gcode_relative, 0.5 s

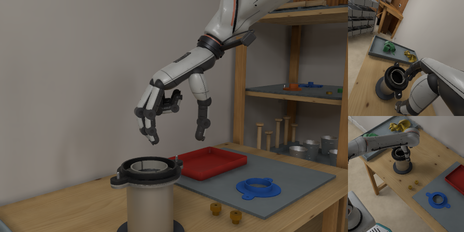R 592 78 225, 0 1 -100, 46 89 1, 84, tips 21 14 177, 34 119 178, 9 119 178, -14 57 94, -30 56 85. Base. Camera 27 574 404, 74 -64 -18, -65 -76 0

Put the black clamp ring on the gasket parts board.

G91 G1 X7.3 Y63.5 Z-22.9 A-0.3 B0.2 C-3.7 S135.7
M100 (thumb) -0.1 -27.9 -0.8
M100 (index) 0.1 27.8 0.2
M100 (middle) -0.9 27.7 0.2
